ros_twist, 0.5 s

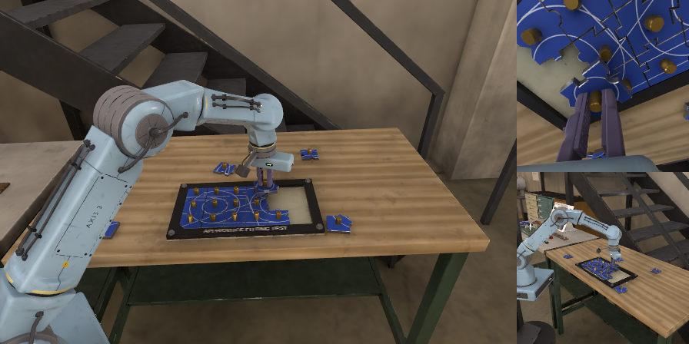R 658 66 76, -1 1 -100, -50 86 1, 13. Base. Camera 178 -485 594, 54 63 -56, 75 -66 -3

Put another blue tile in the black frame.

twist: {linear: {x: 0.017, y: -0.060, z: -0.048}, angular: {x: 0.00, y: -0.01, z: -0.23}}
gripper: {position: 0.000}
cmd_vel: {linear: {x: 0.000, y: 0.000}, angular: {z: 0.000}}
